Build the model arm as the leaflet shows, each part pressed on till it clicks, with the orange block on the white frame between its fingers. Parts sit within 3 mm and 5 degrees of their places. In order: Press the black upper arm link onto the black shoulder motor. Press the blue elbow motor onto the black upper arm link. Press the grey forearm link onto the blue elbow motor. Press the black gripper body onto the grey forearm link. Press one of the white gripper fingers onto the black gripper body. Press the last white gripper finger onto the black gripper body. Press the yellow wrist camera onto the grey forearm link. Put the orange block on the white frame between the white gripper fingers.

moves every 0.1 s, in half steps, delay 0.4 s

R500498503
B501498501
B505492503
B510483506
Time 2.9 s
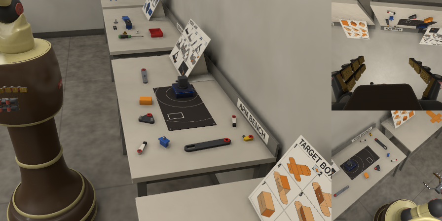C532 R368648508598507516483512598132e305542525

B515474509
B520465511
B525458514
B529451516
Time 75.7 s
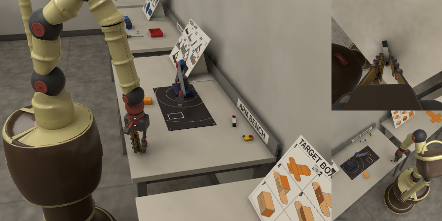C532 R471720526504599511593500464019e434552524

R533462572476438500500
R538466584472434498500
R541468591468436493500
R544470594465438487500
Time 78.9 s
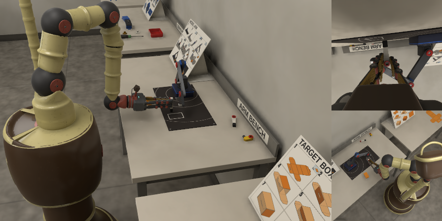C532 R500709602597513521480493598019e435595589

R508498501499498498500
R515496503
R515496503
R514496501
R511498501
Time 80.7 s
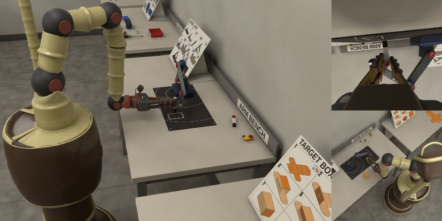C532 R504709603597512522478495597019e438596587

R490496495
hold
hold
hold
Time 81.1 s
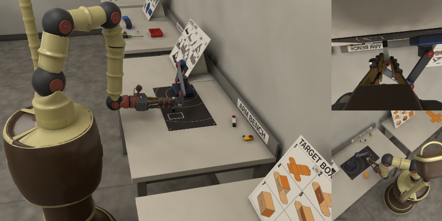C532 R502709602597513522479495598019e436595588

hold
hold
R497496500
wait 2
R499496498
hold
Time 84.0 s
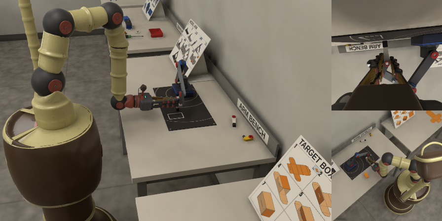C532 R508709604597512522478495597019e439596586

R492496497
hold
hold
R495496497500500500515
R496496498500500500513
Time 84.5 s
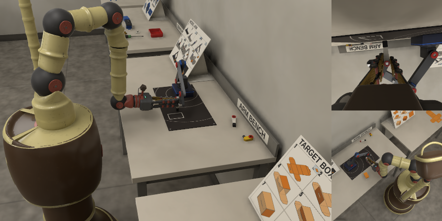C532 R508709604597512522479494598019e439595587

hold
hold
R497496497
hold
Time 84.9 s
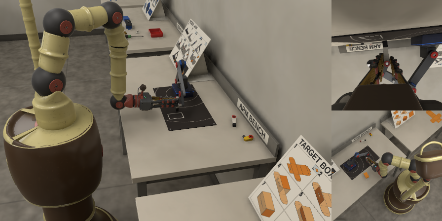C532 R507709604597513522479495598019e438595587

hold
hold
hold
hold
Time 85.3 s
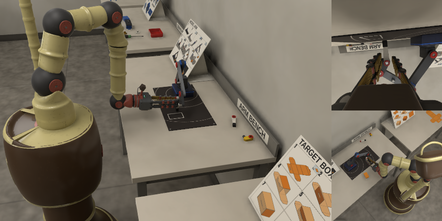C532 R507709604597513522479495598033e438595587

R493496495
R486494496
R475482492
R465468493
R454450489
R448438489
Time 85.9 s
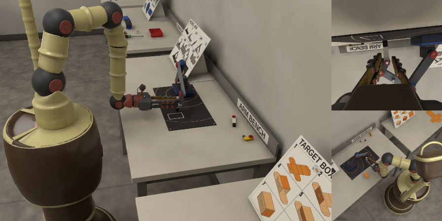C532 R506708603597513522479495598033e438595587

R450434488
R458438488
R469452492
R481468493
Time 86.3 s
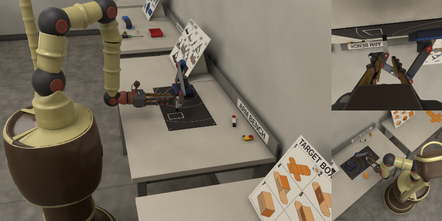C532 R498700602597513522478495598033e430586586

R490484495
R497492497
hold
hold
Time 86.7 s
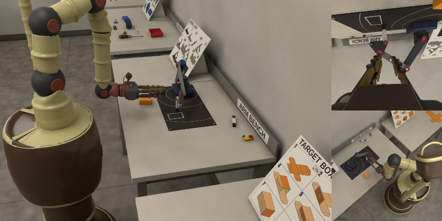C532 R491691600597513522478495598033e422577583

hold
R497496497 B501502500
B502510500
B504522500
B506535500
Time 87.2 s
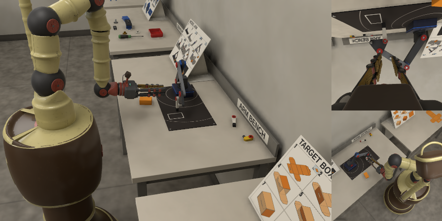C532 R491690600597513522479495598033e422577583

B509545500
B511554500
B512561500
B513567499
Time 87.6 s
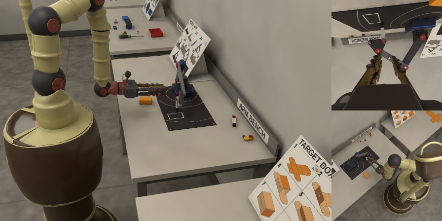C532 R491690605597513522478494597033e422577591

B513569499
B513569500
B513566500
B512562500
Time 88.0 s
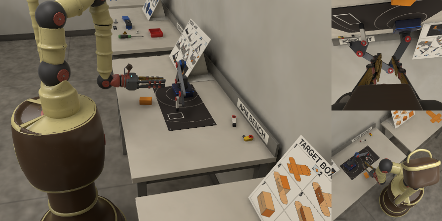C532 R490690628597513522479495598033e421577615

B511555500
B509546500
B507535500
B504524500
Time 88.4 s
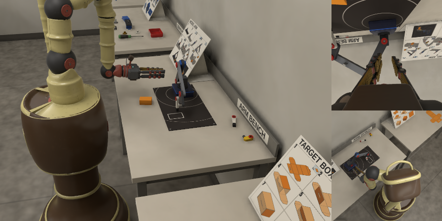C532 R490690656597513522479495598033e421577641

hold
hold
hold
hold
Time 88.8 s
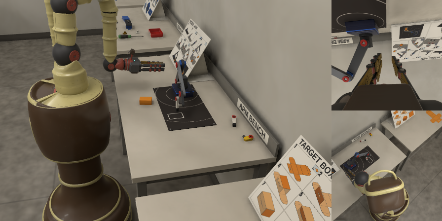C532 R490690674597513522479495598033e421576656

hold
hold
hold
hold
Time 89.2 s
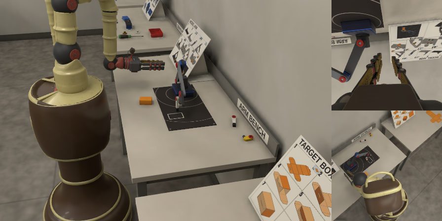C532 R489690674597513522479494598033e421577657

R499494496507506502500
R502492496514512504500
R509488495525522508500
R518484493536530508500
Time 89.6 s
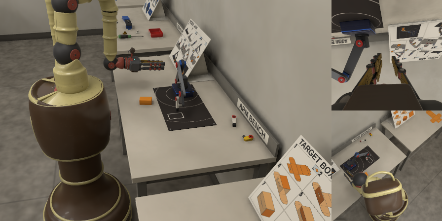C532 R489690675597513522479495598033e421577657

R531478490548538506500
R542476485554544504500
R554474483558548500500
R560474480561548498503
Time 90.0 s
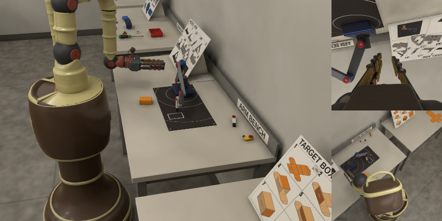C532 R491689674598514513490482598033e417574658

R564472479563546493500
R566472475560544490500
R567478471561544488500
R568480468561544485505
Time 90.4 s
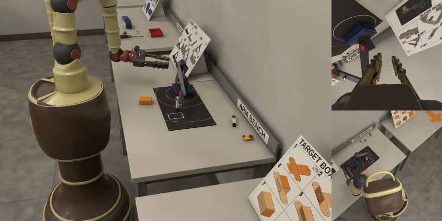C532 R500685672598515489518447583033e417572658

R565484465561544485500
R562486462559542483506
R560492456558544482500
R559494452558544479503
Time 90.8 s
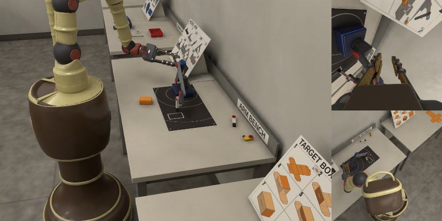C532 R514681668592518466533417545033e422573657

R558498450557544480500
R554504446557546480500
R551506443554548480500
R549510440554548480500
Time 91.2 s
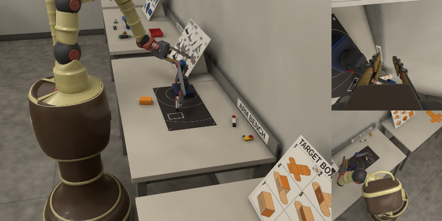C532 R527679660581526448529404497039e429574654

R547514436552548481500
R546518431552550481503
R544520428550554481500
R544522428550556481500
